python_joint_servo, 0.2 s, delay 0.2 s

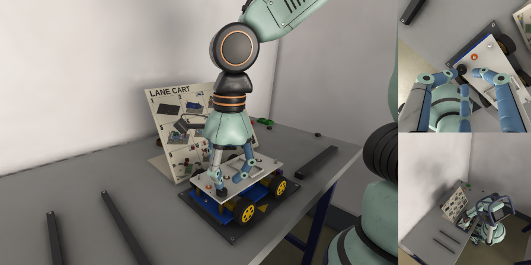R joints -46 -7 129 -11 50 123, 217 220 119, 1 0 -100, 32 -95 0, 31, tips 0 -24 146, 21 12 147, -20 12 146. Torso joints 165. Base. Camera -20 488 360, 71 -60 -37, -64 -77 0
arm.servo_j([-0.798, -0.119, 2.249, -0.184, 0.878, 2.154])
arm.gripper.move(0.031)
arm.move_thumb(0.000, -0.024, 0.146)
arm.move_index(0.021, 0.012, 0.147)
arm.move_middle(-0.020, 0.012, 0.146)
torso.move(0.165)
base.move(0.000, 0.000, 0.000)

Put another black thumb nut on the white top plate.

arm.servo_j([-0.474, -0.236, 2.239, -0.110, 0.969, 1.769])
arm.gripper.move(0.032)
arm.move_thumb(0.000, -0.023, 0.146)
arm.move_index(0.021, 0.011, 0.147)
